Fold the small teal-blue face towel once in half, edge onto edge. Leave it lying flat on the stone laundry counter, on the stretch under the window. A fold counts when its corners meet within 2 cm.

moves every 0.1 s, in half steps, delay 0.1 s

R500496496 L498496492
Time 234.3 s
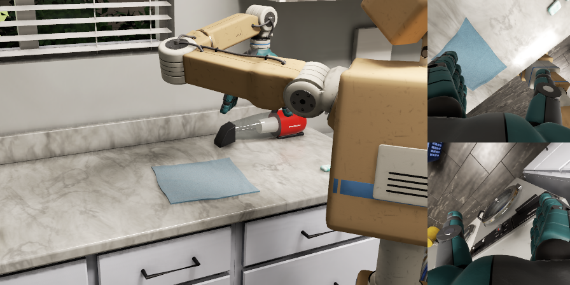C520 R723661644500600499406500534156t500404681i543593684m514593684r486593684l457593684e704618566 L535615638501600499594499465156t500597680i543407683m514407683r486407683l457407683e478568581

R500494496 L497492493
R500484496e497478508 L497484493e504514512
R502472497e497464508 L497472493e504502512
R502460497e497452508 L497460493e506494513
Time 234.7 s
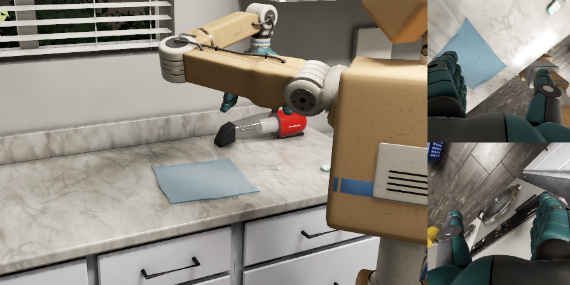C520 R723659644500600499406500534156t500404681i543593684m514593684r486593684l457593684e704618566 L535613639501600499594499465156t500597680i543407683m514407683r486407683l457407683e478567581

R500452496e497448508 L497452493e508490514
R500446496e498444511 L497446493e507488516
R500452496e497446508 L498452492e507488516
R502454497e497446508 L500454493e508488514
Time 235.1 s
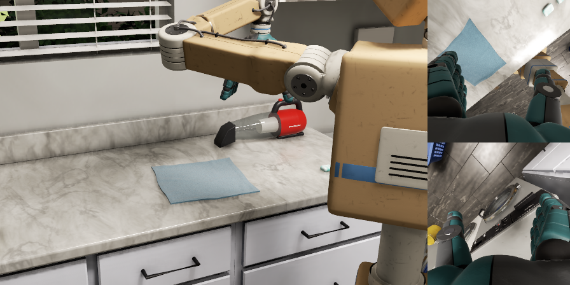C520 R723649644500600500406500534156t500404681i543593684m514593684r486593684l457593684e705608566 L535602638501600499594499465156t500597680i543407683m514407683r486407683l457407683e478559581

R500456496e496448510 L499456494e508488514
R499454497e496448510 L499454494e506486513
R499460497e496450507 L497460493e506488513
R500460496e497450508 L497458493e506488513
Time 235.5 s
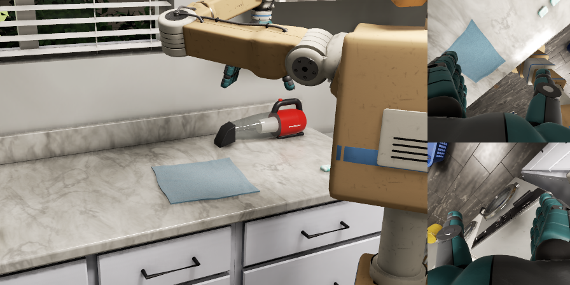C520 R723640644500600500406500534156t500404681i543593684m514593684r486593684l457593684e705599566 L535593639501600499594499465156t500597680i543407683m514407683r486407683l457407683e478550582

R500458496e497448508 L498456492e506486513
R502456497e497448508 L498456492e506486513
R502458497e497450508 L497458493e506488513
R500458496e497450508 L497458493e508490514
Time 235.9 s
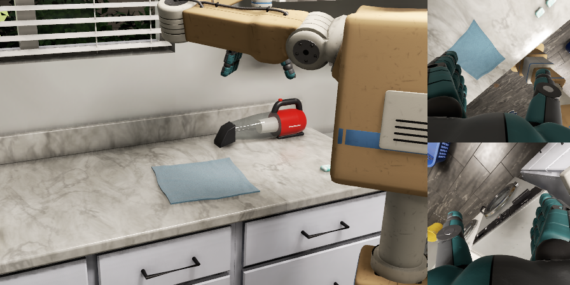C520 R723631644500600499406500534156t500404681i543593684m514593684r486593684l457593684e704590566 L535585638501600499594499465156t500597680i543407683m514407683r486407683l457407683e478542582

R500458496e497450508 L499458494e508488514
R500456496e497448508 L499456494e506488513
R500458496e497448508 L498456492e506486513
R500464496e496452507 L498464492e505490510
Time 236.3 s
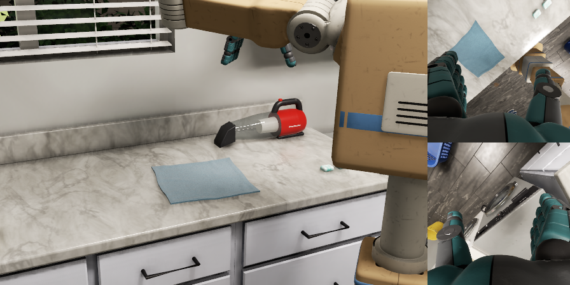C520 R723622644500600499406500534156t500404681i543593684m514593684r486593684l457593684e704581566 L535576639501600499594499465156t500597680i543407683m514407683r486407683l457407683e478533582

R500476496e496460507 L497476493e505500510
hold
hold
hold
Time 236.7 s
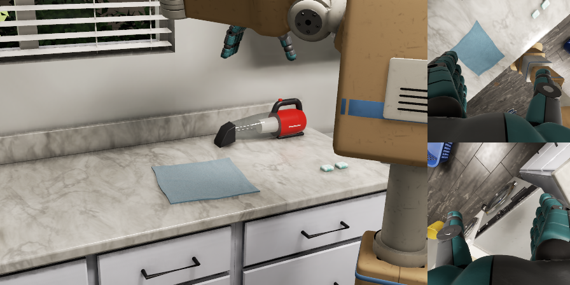C520 R723618644500600499406500534156t500404681i543593684m514593684r486593684l457593684e704575566 L535572639501600499594499465156t500597680i543407683m514407683r486407683l457407683e478527582

hold
hold
L499504497500486500500t500498500i500502500m500502500r500502500l500502500
R502496494 L498516506502470501500t500492500i500508500m500508500r500508500l500508500
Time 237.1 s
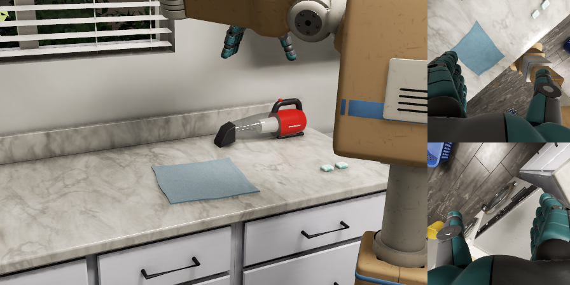C520 R723618644500600499406500534156t500404681i543593684m514593684r486593684l457593684e704575566 L535572639501600499594499466156t500596680i543407683m514407683r486407683l457407683e478527582

L497530517502452501500t500488500i500512500m500512500r500512500l500512500
L498540522501440498500t500489500i500512500m500512500r500512500l500512500
L498544522501436498500t500490500i500511500m500511500r500511500l500511500
L498544522502434501500t500490499i500511500m500511500r500511500l500511500
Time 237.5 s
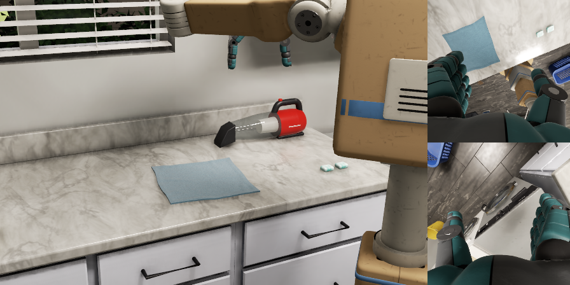C520 R723618644500600499406500534156t500404681i543593684m514593684r486593684l457593684e704575566 L535580644502600499600498505139t500585681i543420684m514420684r486420684l457420684e480539585

L497542519502434501500t500490500i500511500m500511500r500511500l500511500
L498542518502436501500t500490500i500511500m500511500r500511500l500511500
L497542517502436501500t500490500i500511500m500511500r500511500l500511500
L497542517502434501500t500490500i500511500m500511500r500511500l500511500
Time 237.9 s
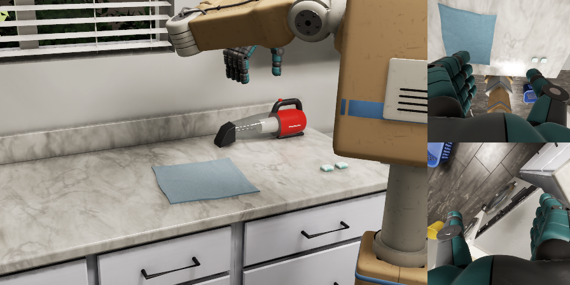C520 R723618644500600499406500534156t500404681i543593684m514593684r486593684l457593684e704575566 L534591649501600500585499553115t500574681i543433684m514433684r486433684l457433684e484551588

L495542516503434502500t500490500i500511500m500511500r500511500l500511500
L494542513503436502500t500490500i500511500m500511500r500511500l500511500
L495542508502436501500t500490500i500511500m500511500r500511500l500511500
L494542506500434500500t500490500i500511500m500511500r500511500l500511500
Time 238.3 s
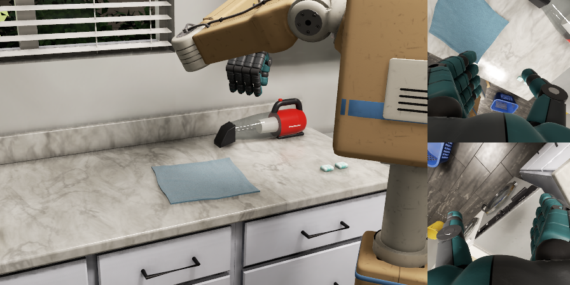C520 R723618644500600499406500534156t500404681i543593684m514593684r486593684l457593684e704575566 L533601654501600501548499588091t500564681i543447684m514447684r486447684l457447684e488561588

L492542505502434501500t500490500i500512500m500512500r500512500l500512500
L489542503502436501500t500490500i500512500m500512500r500512500l500512500
L489542498502436501500t500489500i500511500m500511500r500511500l500511500
L489542495502436501500t500489499i500506499m500506499r500506499l500506499
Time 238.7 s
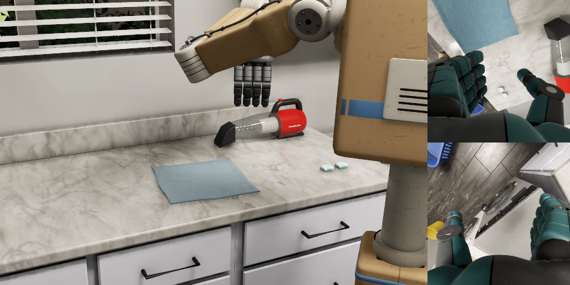C520 R723618644500600499406500534156t500404681i543593684m514593684r486593684l457593684e704575566 L531612655500600500499500600067t500553681i543461684m514461684r486461684l457461684e490568586

L487542494502434501500t500488499i500504499m500504499r500504499l500504499
L486542491503434499500t500488500i500502500m500502500r500502500l500502500
L487542487501436498500t500496499i500503500m500503500r500503500l500503500
L485542486500436500500t500499500i500501500m500501500r500501500l500501500
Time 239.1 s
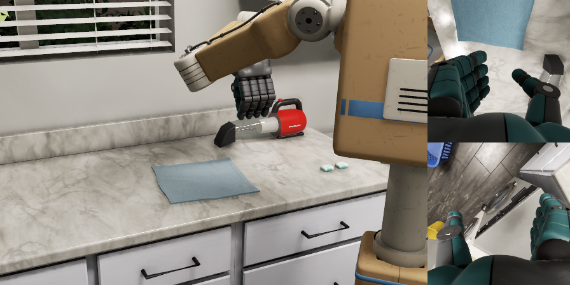C520 R723618644500600499406500534156t500404681i543593684m514593684r486593684l457593684e704575566 L528622655500600501450499587049t500541681i543466683m514466683r486466683l457466683e490573583

L484542485502436501500t500499500
L483542482502434501500t500491498i500503499m500503499r500503499l500503499
L481542478500434500500t500498500i500499500m500499500r500499500l500499500
L482542477501434498500t500498500i500500501m500500501r500500501l500500501
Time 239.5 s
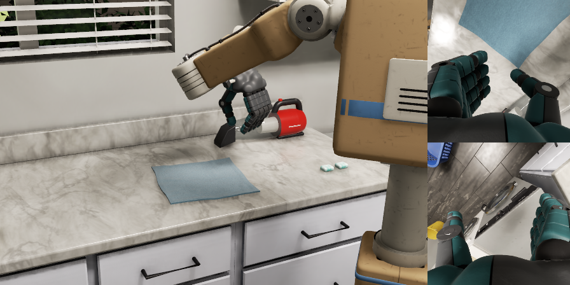C520 R723618644500600499406500534156t500404681i543593684m514593684r486593684l457593684e704575566 L524633652499600500414499551044t500538680i543468683m514468683r486468683l457468683e489577577

L482542477503436499500t500500501i500498501m500498501r500498501l500498501
L481542474502436501500i500499500m500499500r500499500l500499500
L481542474500436500500
L481540474501436498500t500499500
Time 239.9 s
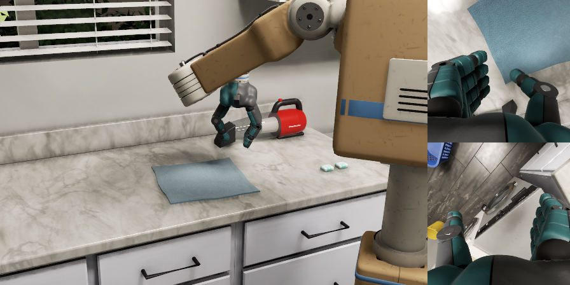C520 R723618644500600499406500534156t500404681i543593684m514593684r486593684l457593684e704575566 L520643647500600500400500503045t500538680i543467684m514467684r486467684l457467684e487580571

L483532478503448499500
L487522483502464501500
L495508490500482500500
hold
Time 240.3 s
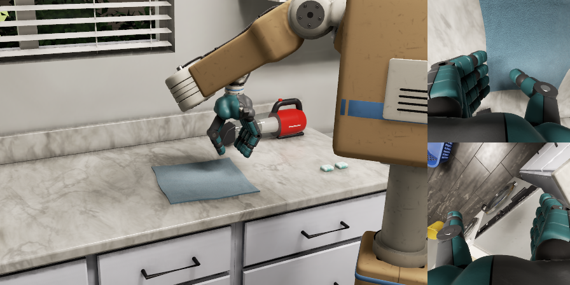C520 R723618644500600499406500534156t500404681i543593684m514593684r486593684l457593684e704575566 L517651643500600501405500468045t500537680i543466683m514466683r486466683l457466683e486581565

hold
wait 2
L500496496
L502494494
L502492494
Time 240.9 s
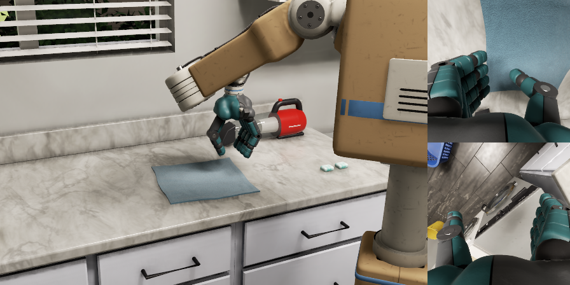C520 R723618644500600499406500534156t500404681i543593684m514593684r486593684l457593684e704575566 L517650643500600500405500468045t500537680i543466683m514466683r486466683l457466683e486581565

hold
L500496496
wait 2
L500512496
L498530496
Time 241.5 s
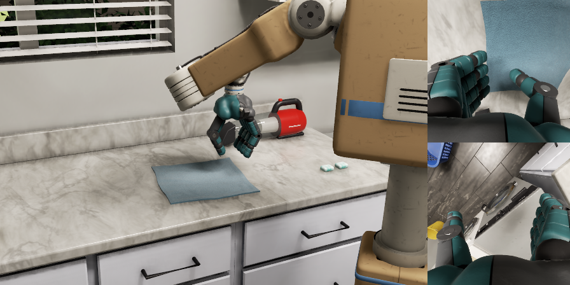C520 R723618644500600499406500534156t500404681i543593684m514593684r486593684l457593684e704575566 L517650643500600500405500468045t500537680i543466683m514466683r486466683l457466683e485581565

L498538496
L499536497
L499536497
L499532497
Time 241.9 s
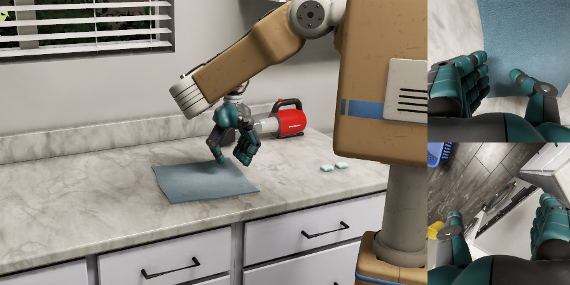C520 R723618644500600499406500534156t500404681i543593684m514593684r486593684l457593684e704575566 L516658643500600500405500468045t500537680i543466683m514466683r486466683l457466683e489587563

L499518497
hold
hold
hold
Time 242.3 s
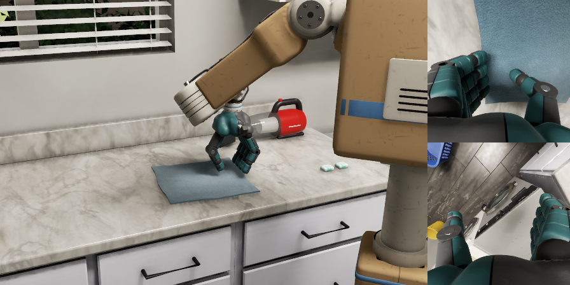C520 R723618644500600499406500534156t500404681i543593684m514593684r486593684l457593684e704575566 L516664643500600500405500468045t500537680i543466683m514466683r486466683l457466683e491590563

hold
hold
L501496498
hold
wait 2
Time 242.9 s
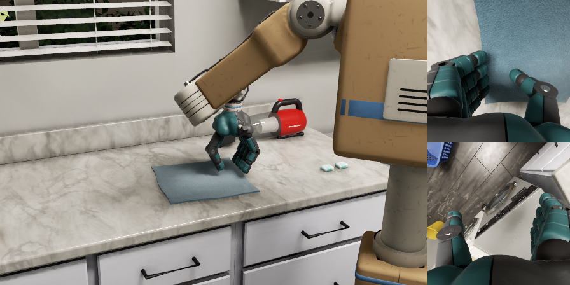C520 R723618644500600499406500534156t500404681i543593684m514593684r486593684l457593684e704575566 L516664643500600500405500468045t500537680i543466683m514466683r486466683l457466683e491590563

L499498497
L499502497
L501506498
L502506497
L500506496
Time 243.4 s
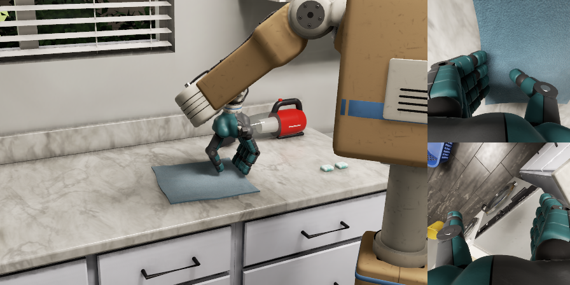C520 R723618644500600499406500534156t500404681i543593684m514593684r486593684l457593684e704575566 L516665643500600500405500468045t500537680i543466683m514466683r486466683l457466683e492590563

L500508496
L500508496499498502500
L501506498
L501506498500500500500
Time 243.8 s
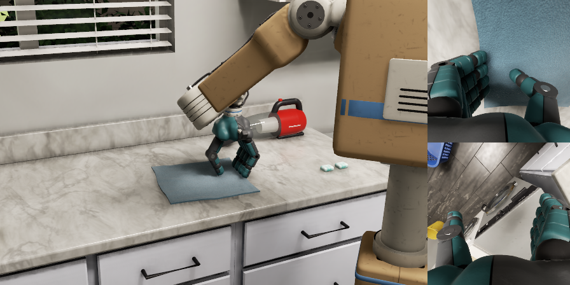C520 R723618644500600499406500534156t500404681i543593684m514593684r486593684l457593684e704575566 L516668643500600500406499467045t500537680i543466683m514466683r486466683l457466683e493592563

L501508498
L502496497
L500494496
L499498497
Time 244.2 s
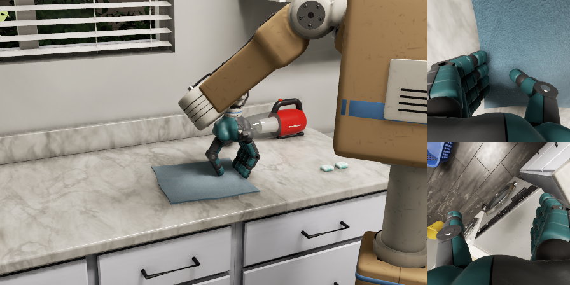C520 R723618644500600499406500534156t500404681i543593684m514593684r486593684l457593684e704575566 L516668643500600500405500467045t500537680i543467683m514467683r486467683l457467683e494592563

hold
hold
hold
Lt500499500
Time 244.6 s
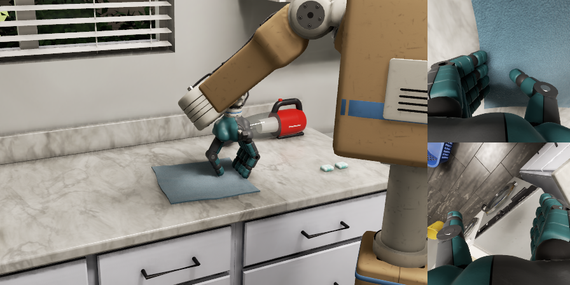C520 R723618644500600499406500534156t500404681i543593684m514593684r486593684l457593684e704575566 L516668643500600500405500467045t500537680i543467683m514467683r486467683l457467683e494592563

L499498497t500495500i500504500m500504500r500504500l500504500
L499500497
Lt500495500i500504500m500504500r500504500l500504500
L500500496t500495500i500504500m500504500r500504500l500504500
Lt500495500i500504500m500504500r500504500l500504500
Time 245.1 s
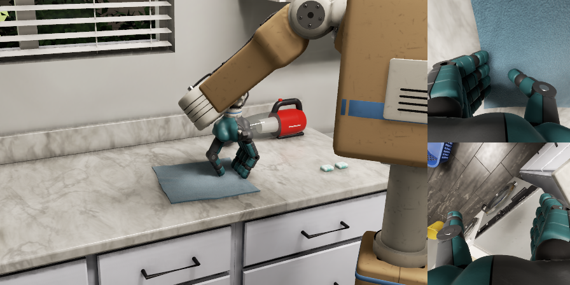C520 R723618644500600499406500534156t500404681i543593684m514593684r486593684l457593684e704575566 L516668643500600500405500467038t500534680i543470683m514470683r486470683l457470683e494592563

L500502496t500495500i500504500m500504500r500504500l500504500
Lt500495500i500504500m500504500r500504500l500504500
Lt500495500i500504500m500504500r500504500l500504500
Lt500495500i500504500m500504500r500504500l500504500
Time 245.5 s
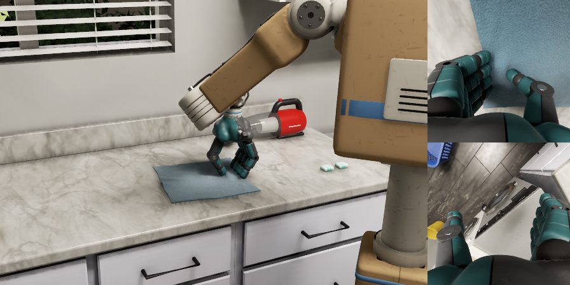C520 R723618644500600499406500534156t500404681i543593684m514593684r486593684l457593684e704575566 L516668643500600500405500467029t500529680i543475683m514475683r486475683l457475683e494593563

Lt500495500i500504500m500504500r500504500l500504500
Lt500495500i500504500m500504500r500504500l500504500
Lt500495500i500504501m500504501r500504501l500504501
Lt500495500i500504501m500504501r500504501l500504501
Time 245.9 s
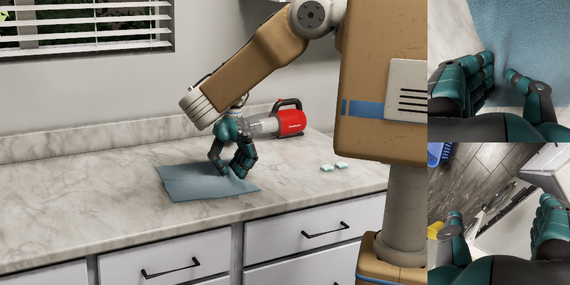C520 R723618644500600499406500534156t500404681i543593684m514593684r486593684l457593684e704575566 L516668643500600500405500467020t500525680i543479683m514479683r486479683l457479683e494593563

Lt500495500i500504500m500504500r500504500l500504500
L498500496t500495500i500505500m500505500r500505500l500505500
Lt500495500i500505500m500505500r500505500l500505500
L499502494t500495500i500505500m500505500r500505500l500505500
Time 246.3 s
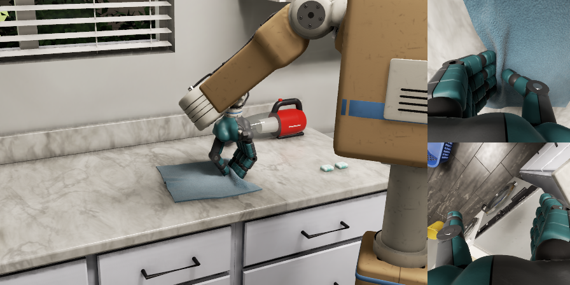C520 R723618644500600499406500534156t500404681i543593684m514593684r486593684l457593684e704575566 L516668643500600500405500467010t500520680i543484683m514484683r486484683l457484683e494593563

Lt500495500i500505500m500505500r500505500l500505500
Lt500495500i500505500m500505500r500505500l500505500
Lt500499500i500505500m500505500r500505500l500505500
L500502496i500506499m500506499r500500499l500506499
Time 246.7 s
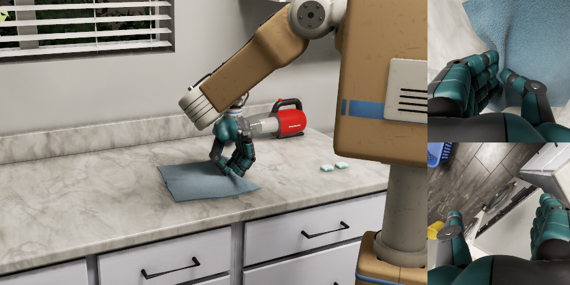C520 R723618644500600499406500534156t500404681i543593684m514593684r486593684l457593684e704575566 L516668643500600500405500468003t500518681i543489684m514489684r486489684l457489684e494593563

Lt500499499i500507499m500507499l500507499
L499502494t500492497i500504498m500504498r500504498l500504498
Lt500483493i500507497m500507497r500507497l500507497
Lt500475489i500510496m500510496r500510496l500510496
L499500494t500475488i500510495m500510495r500510495l500510495
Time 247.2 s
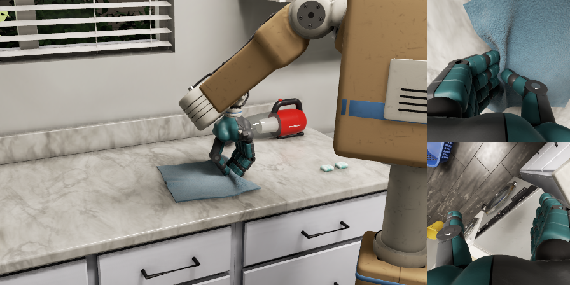C520 R723618644500600499406500534156t500404681i543593684m514593684r486593684l457593684e704575566 L516668643500600500405500468001t500518681i543491684m514491684r486491684l457491684e494593563

hold
hold
Lt500478490i500510496m500510496r500510496l500510496
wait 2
L486480491
L471458486
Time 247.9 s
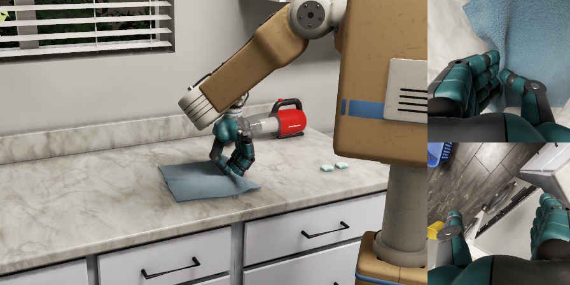C520 R723618644500600499406500534156t500404681i543593684m514593684r486593684l457593684e704575566 L516668643500600500405500467000t500515680i543491684m514491684r486491684l457492683e494592563

L459452483
L449458480
L443470478
L439482476
